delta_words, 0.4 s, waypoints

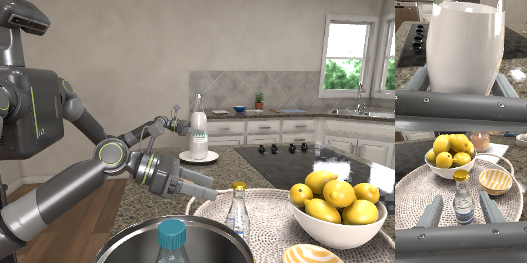R 24 225 491, 94 34 6, 6 -1 -100, 57. L 23 244 1193, 98 17 -11, -11 0 -99, 80. Camera 1308, 0 21 98, 100 0 0

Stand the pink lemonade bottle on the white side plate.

R right 0 L left 1 down 2 tipaway 0 open 30
